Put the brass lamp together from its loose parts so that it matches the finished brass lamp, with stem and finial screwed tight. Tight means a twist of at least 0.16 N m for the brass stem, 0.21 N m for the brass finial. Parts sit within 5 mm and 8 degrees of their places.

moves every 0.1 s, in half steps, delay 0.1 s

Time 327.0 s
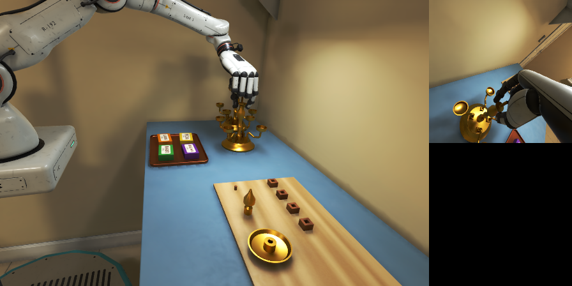C523 R528555478503600495564495423005t506547677i537583678m510563601r486558589l470557580e425473435

Rt510514498i493487496
Rt513515497i493486495
Rt514510499i495490497
Rt514510498
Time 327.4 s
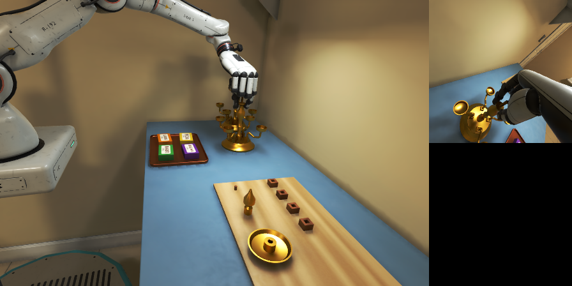C523 R528555478503600495564495423000t506552677i535577678m510563601r486558589l470557580e425473435

Rt514511497i495489495
Rt514513496i495488494
Rt513514496i494488494
Rt513515496i495488495
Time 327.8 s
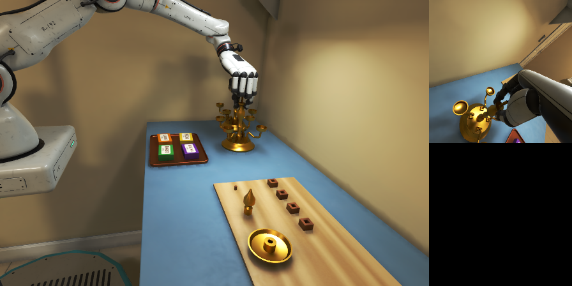C523 R528555478503600495564495423002t513548677i531580678m510563601r486558589l470557580e425473435

Rt512515495i495487495
Rt511516495
Rt510516495
Rt504498500i498504500
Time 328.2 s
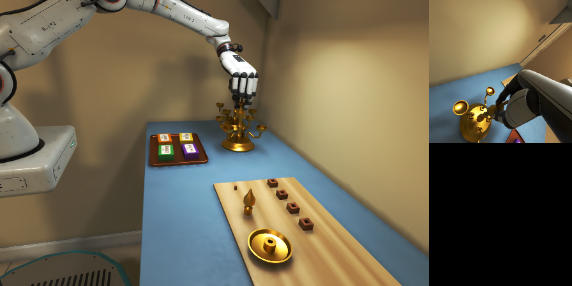C523 R528555478503600495564495423004t518547677i524581677m510563601r486558589l470557580e425473435

Rt503495500i499507500
Rt501495500i500506500
Rt494498499i506502500
Rt488503500i512497500
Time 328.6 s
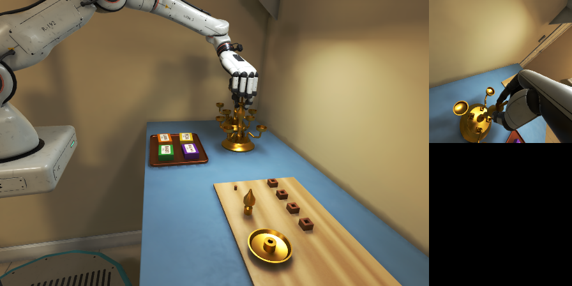C523 R528555478503600495564494423012t520542677i523587677m510563601r486558589l470557580e425473435

Rt486507500i514493500
Rt490509500i509492500
Rt499510500i501491499
Rt508513499i495488497
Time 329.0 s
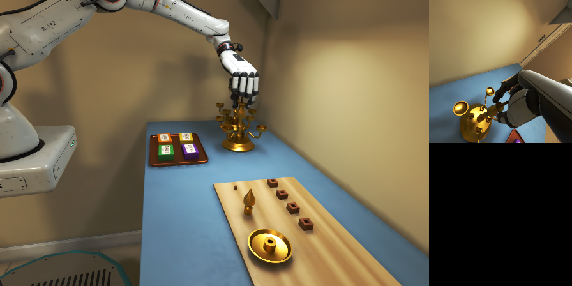C523 R528555478503600495564495423002t505548677i538581678m510563601r486558589l470557580e425473435

Rt512515498i493486496
Rt514510499i494489497
Rt514510498i495490496
Rt515511498i495489495
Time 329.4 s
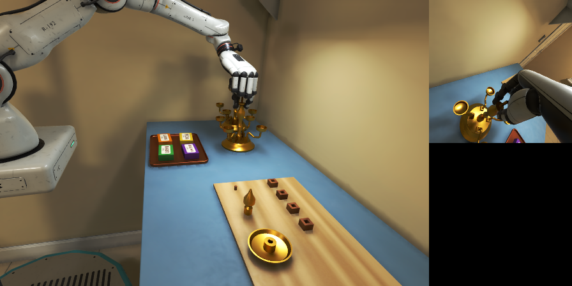C523 R528555478503600495564495423000t506551677i535578678m510563601r486558589l470557580e425473435

Rt515512497i495489495
Rt516512496i495489494
Rt516513496i494488495
Rt517514496i495488495
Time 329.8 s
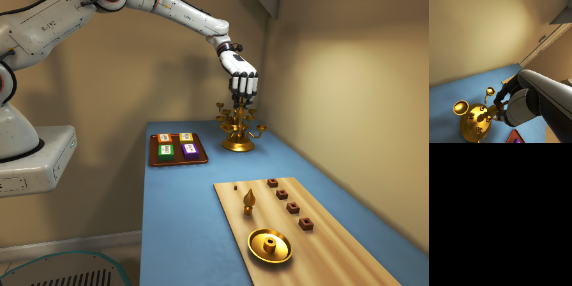C523 R528555478503600495564495424000t509550676i531579678m510563600r486558589l470557580e425473435

Rt516514496i496487495
Ri498487495
Rt510496501i497503500
Rt509493501i498506500
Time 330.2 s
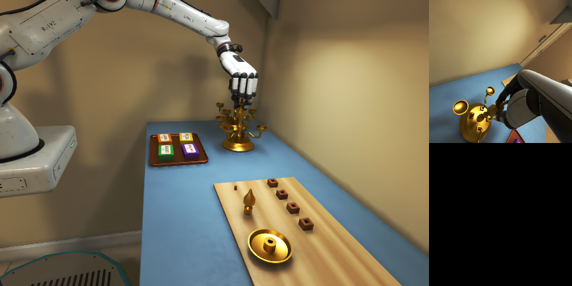C523 R528556478502600495564495424001t512550675i524580677m510563601r486558589l470557580e425473435

Rt507493501i499507500
Rt498497500i504504500
Rt490502500i510499500
Rt486506500i514495500
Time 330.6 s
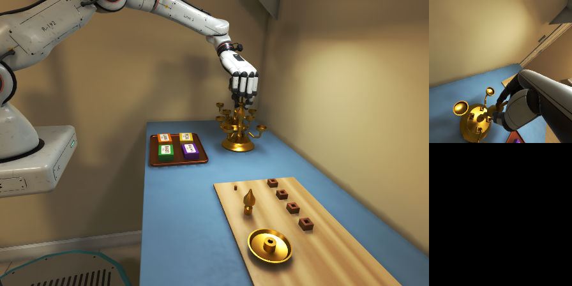C523 R528555478503600495564495423012t520542677i524587677m510563601r486558589l470557580e425473435

Rt488508500i512492500
Rt496509500i505492500
Rt505511499i497489498
Rt511515498i493486496
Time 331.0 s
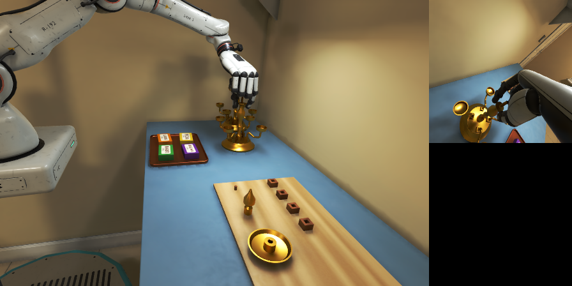C523 R528555478503600495564495423001t505549677i539580678m510563601r486558589l470557580e425473435

Rt514511499i494489496
hold
Rt514511498i495490496
Rt514512497i494490495
Rt515512496i493489494
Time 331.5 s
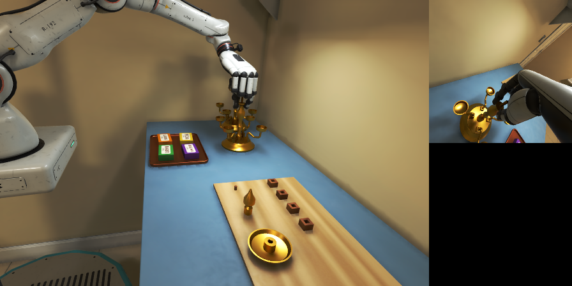C523 R528555478503600495564495424000t508551677i535578678m510563601r486558589l470557580e425473435

Rt516512496
Rt517513496i495488495
Rt517513496i495488495
Rt517514496
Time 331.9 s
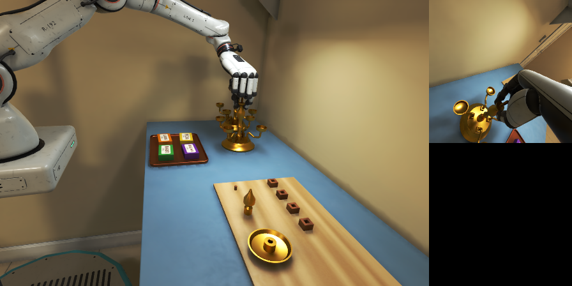C523 R528556478503600495564495424000t510550675i527580677m510563600r486558589l470557580e425473434

Rt512513496
Rt510507498i501493497
Rt508497501i500503500
Rt507492501i499509501
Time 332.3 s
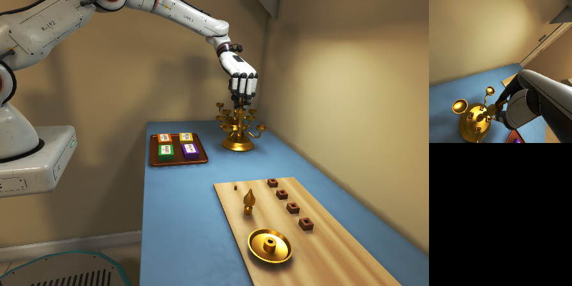C523 R528556478502600495564495424001t514549675i523579677m510563601r486558589l470557580e425473434

hold
hold
hold
Rt501501500
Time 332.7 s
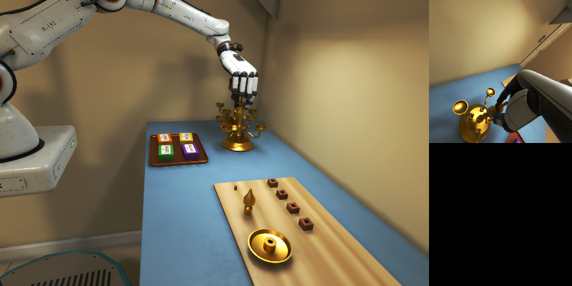C523 R528555478503600495564494423014t520541676i522588678m510563601r486558589l470557580e425473435

Rt500501500
Rt500502500i499501500m499500502r500500502l500499502
Rt501503500i499502500m499500503r500500503
Rt501501500i499503500r500500503l500500502
Rt501496500i499506500m500499502r500500503l500500502
Rt501495500
Rm500499501
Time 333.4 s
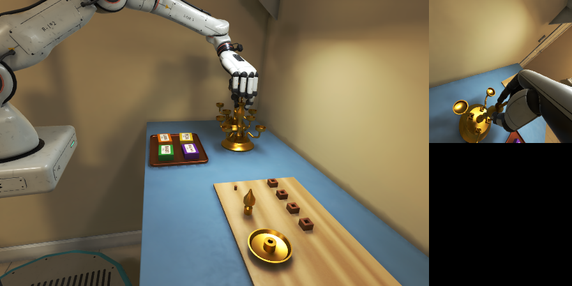C523 R528555478503600495564495423015t521540676i522591678m509563604r486557593l469557583e425473435

Rt500499500l501499501
R498482499
R498454499
R495430497
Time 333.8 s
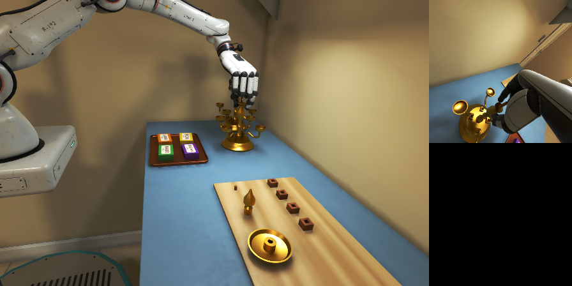C523 R528552478503600495564494423020t521537676i521594678m509562606r486557594l470556584e425472434

R493422496502502499500
R485434486503510495500
R475454472502518493500
R465480454504526493500
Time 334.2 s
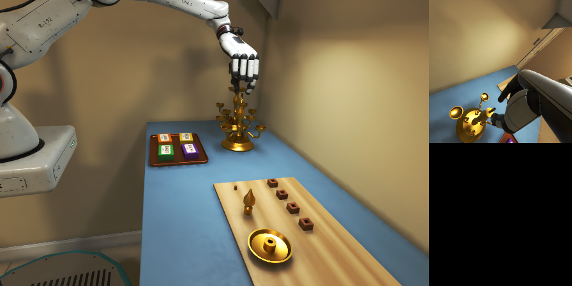C523 R526538476505600497560494420020t521537676i521594678m509562606r486557594l470556584e421466432

R461498441505530490500
R468510422504532486500
R479516402504534486500
R491524392503530489500
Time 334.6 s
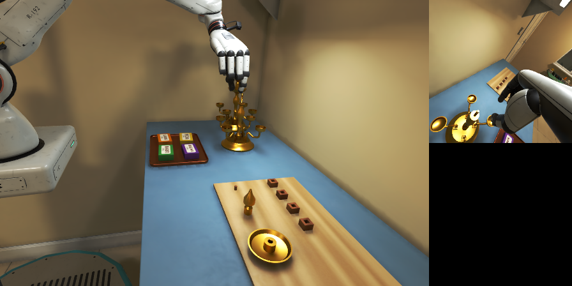C523 R520537466513599499543493410020t521537676i521594678m509562606r486557594l470556584e416459426

R497528392501528489500
R502528395499526490500
R506526394499526490500
R507528391499526490500
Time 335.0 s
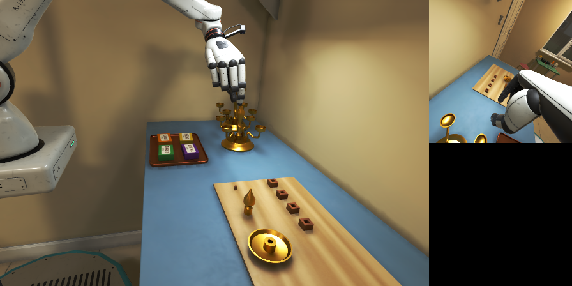C523 R520543443522597497522492403020t521537676i521594678m509562606r486557594l470556584e413452417

R507530396499526490500
R507532396498526488500
R508530400498524488500
R508532400498524488500
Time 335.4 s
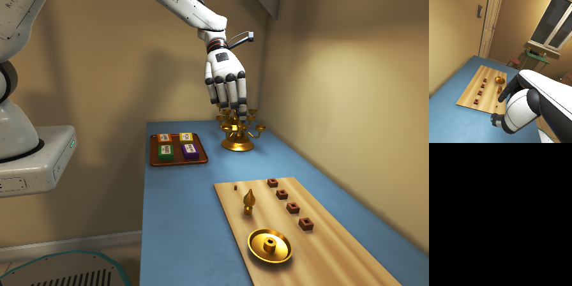C523 R523550420529595493503492400020t521537676i521594678m509562606r486557594l470556584e414451411

R508534400498524488500
R510536399497524490500
R509536397497522490500
R508536400497522488500
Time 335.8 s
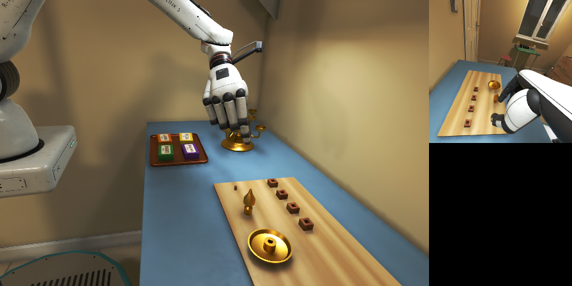C523 R525557398535593487484492402020t521537676i521594678m509562606r486557594l470556584e418451405

R508532402497522488500
R510534399497524488500
R510532399498526486500
R510532401497528484500
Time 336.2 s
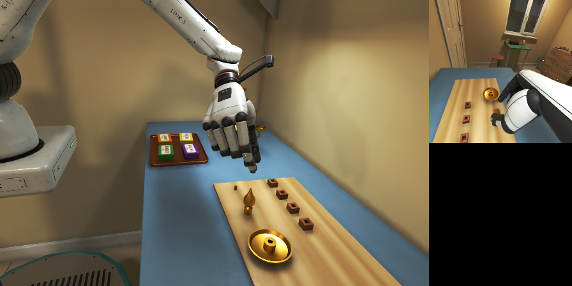C523 R528566372541589478465493407020t521537676i521594678m509562606r486557594l470556584e426455398

R510532401495530485500
R507532410495528485500
R502532424496524487500
R500532446497516490500
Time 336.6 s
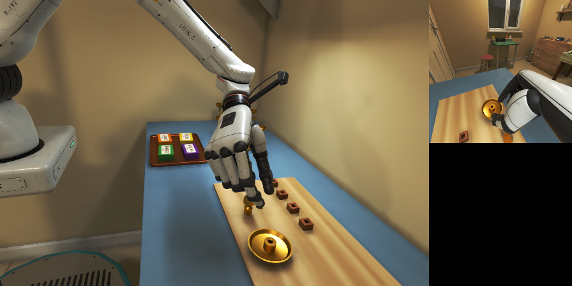C523 R531572353544584469447496415020t521537676i521594678m509562606r486557594l470556584e432460394

R502534470
R501528489499502498500
hold
hold
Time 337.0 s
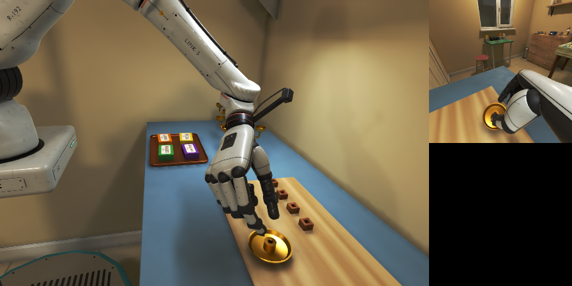C523 R531579345545582465441497419020t521537676i521594678m509562606r486557594l470556584e436465391

hold
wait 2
R499500502
hold
R498498501
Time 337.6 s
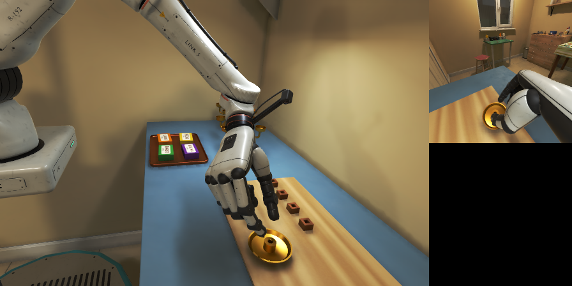C523 R531579345545582464441498419020t521537676i521594678m509562606r486557594l470556584e437465391

hold
hold
R501512498
R505528494
R506538492
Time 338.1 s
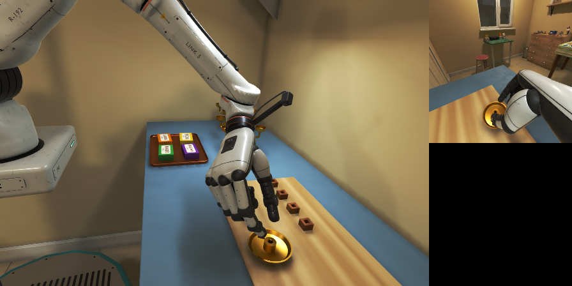C523 R532581345545582464441498419020t521537676i521594678m509562606r486557594l470556584e437465391

R506538492
R506532492
R505522494
R499510498
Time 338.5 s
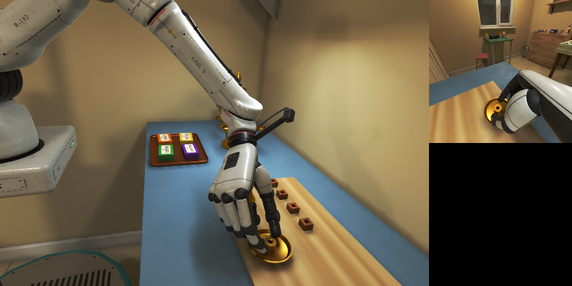C523 R534589343545582464441497419020t521537676i521594678m509562606r486557594l470556584e442471391

hold
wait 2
Rt498504500i500497500
hold
Ri500496500
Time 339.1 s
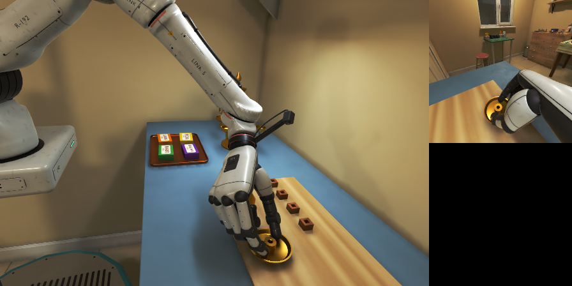C523 R534590343546582464441498419016t522540676i521593678m509562605r486557594l470556584e442471391

Rt499503500i500496500
Ri500496500
Rt499503500i500496500
Rt499498500i500496500
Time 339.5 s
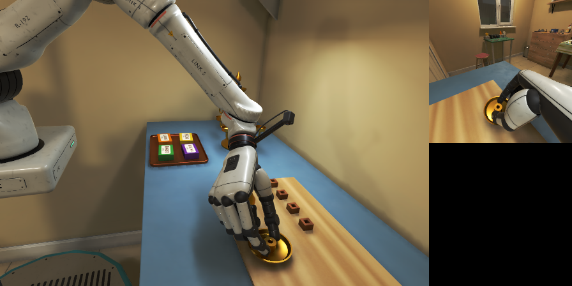C523 R534590343546582464441498419010t522544676i522589678m509562605r486557594l470556584e442471391

Ri500496500
Ri500495500
Rt500505499i501495498m500500499r500500499
Rt501512497i502490496m500500496r500500496l500500497
Rt501518495i502485494m500499495l501501496
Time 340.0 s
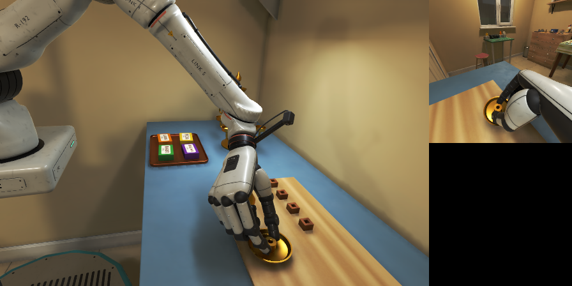C523 R533590343545582464441498419008t522544676i522584678m509562605r486557593l470556584e442471391

Rt500511497i501491497m500500495r500500496
Rt500505499i501495499m500500495r500500496l501501496
Rm500500496r500500496
Rm500500496r500501496l500501497
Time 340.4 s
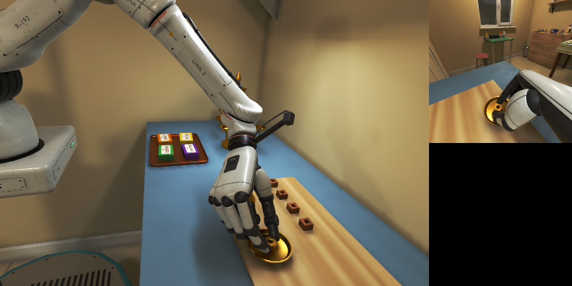C523 R534590343545582464441498419008t522545676i522585678m509562597r486557587l470557578e442471391

Rm500500496r500501496l500501497
Rm500500496r500501496l500501497
Rt501507499i501494498m500500496r499501496l500501497
hold
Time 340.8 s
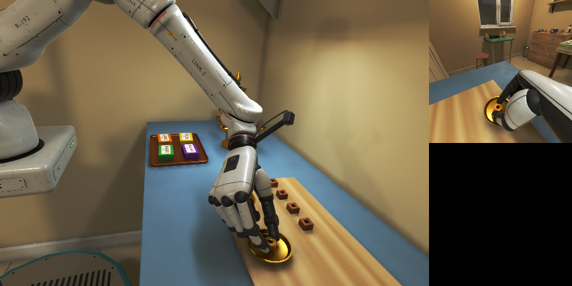C523 R534590343545582464441498419008t522544676i523585678m509562593r486558583l470558575e442471391

Rm500501497r499502498l500501498
hold
hold
R498482501m500501499r500502499
R500466506500498500500
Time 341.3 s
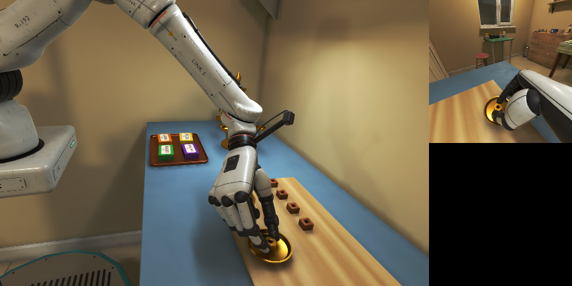C523 R534590343545582464441497419008t522545676i523585678m509563589r485560580l469559572e442471391

R508452527500492500500t501508498i501493498r500501499
R516446547500486500500t501507498
R521436565500480500500t501508498i501492498
R518436576498476501500t501510497i501490497
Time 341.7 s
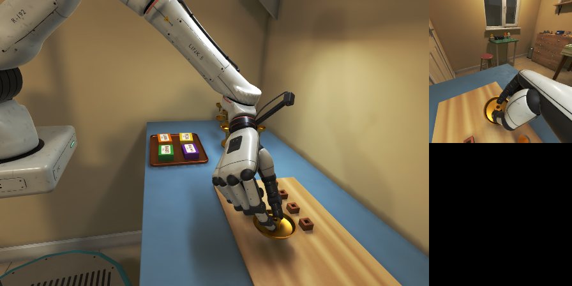C523 R536579351548582468448498415008t522545676i523585678m510564589r486561579l469559572e438466393

R512440584498476501500t501512497i501488497
R507448588500478500500t502513496i502487496
R502452591502480499500t502515496i503485495
R495452595502480499500t502516495i503484494
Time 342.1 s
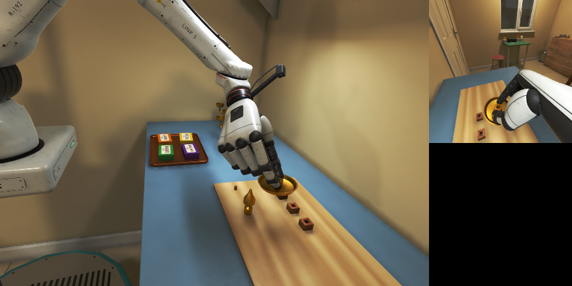C523 R540566373553582478465497406007t522546676i523585678m510564589r486561579l469559572e429458400

R491454597500482500500
R491458597500482500500i502485495
R490462601502480499500
R490462599502480499500
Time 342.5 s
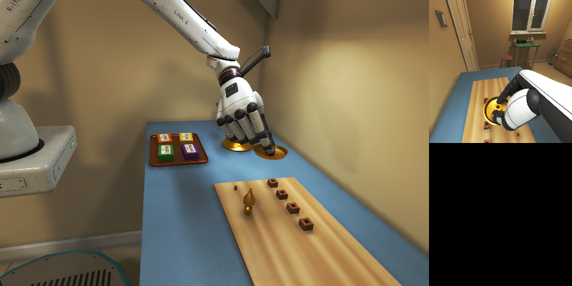C523 R538558393555582484477496403007t522546676i523584678m510564589r486561579l469559572e423455405

R489460597502480499500
R489458595502480499500
R488462591500480500500
R488464591502480499500
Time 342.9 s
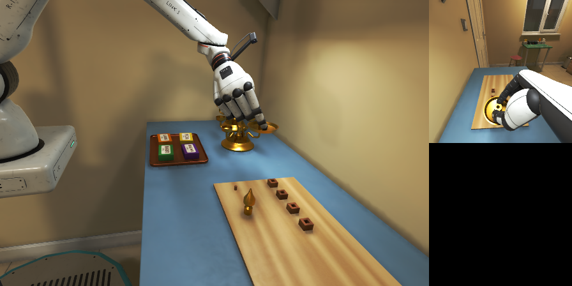C523 R536550415557582493492497400007t522546676i523585678m510564589r486561579l469559572e417452410

R487464596502480499500
R484464599502480499500
R484464599502480499500
R483462597502478499500
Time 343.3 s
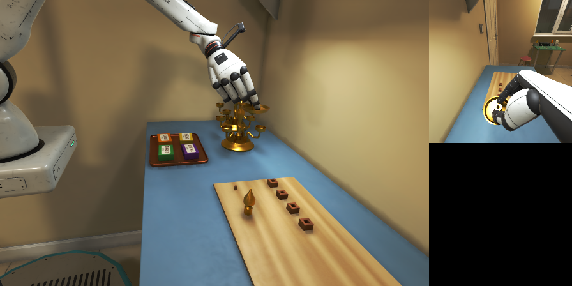C523 R533541440558582502508497400007t522546676i523585678m510564589r486561579l469559572e411450415

R483466597502478499500
R484470594502476499500
R486472594502474499500
R488470593502474499500
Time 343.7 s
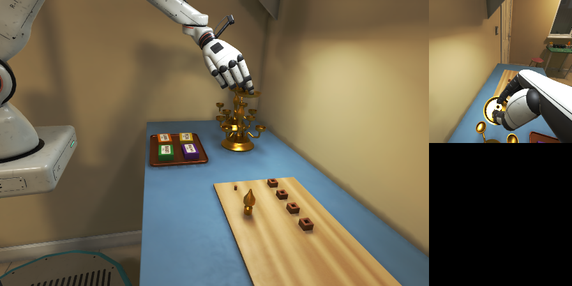C523 R530535462557582512525497403007t522546676i523585678m510564589r486561579l469559572e408450419

R488476585500476500500
R490486572500478500500
R494506543502486499500
R497522518502492499500
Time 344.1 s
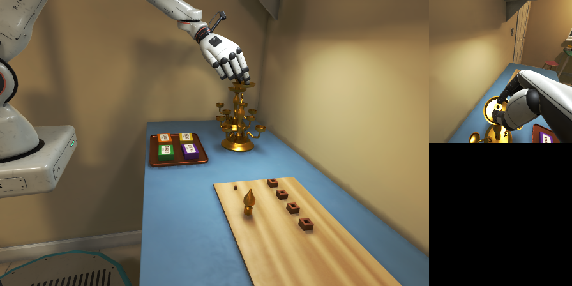C523 R528532478554582519539496408007t522546676i523585678m510564589r486561579l469559572e407451423

R499518502
hold
hold
hold
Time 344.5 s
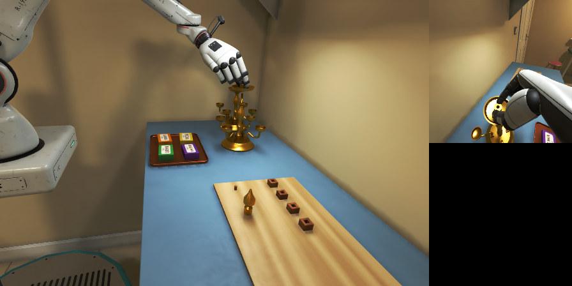C523 R527536480554582521541497409007t522546676i523585678m510564589r486561579l469559572e407452424

hold
R498496494t503516495
R500496494
hold
hold
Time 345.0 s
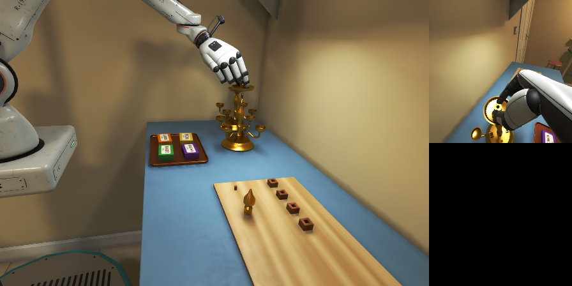C523 R528536479554582521541497409007t522546676i523585678m510564589r486561579l469559572e407452423

hold
R497498497
R496500495501500502500
R496504495499500504500
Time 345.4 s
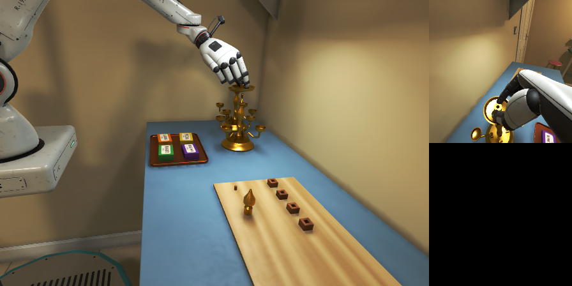C523 R527536479553582521541497409007t523546676i523585678m510564589r486561579l469559572e407452423

R496506495499500504500
R497508497
R497508497
R498508499
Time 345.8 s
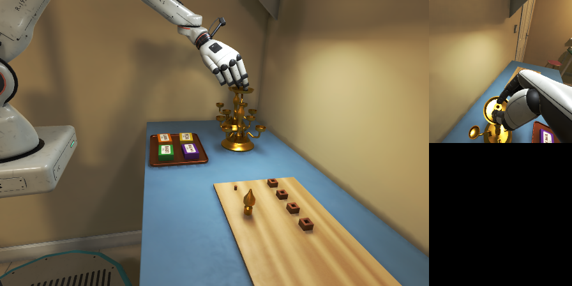C523 R527538479552583521541498409007t523546676i523585678m510564589r486561579l469559572e408452424

R498508499
R499510496
R499508496
R499508496
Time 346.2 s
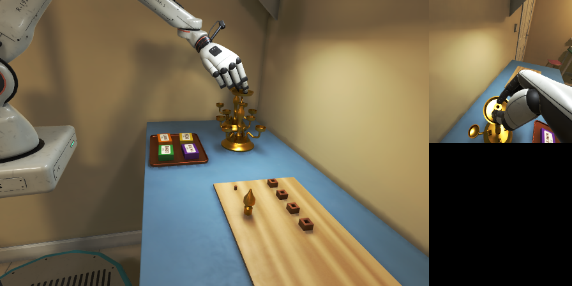C523 R527541479552583521541498409007t523546676i523585678m510564589r486561579l469559572e408453424

R497506497
R499508496
R499508496
R499508496
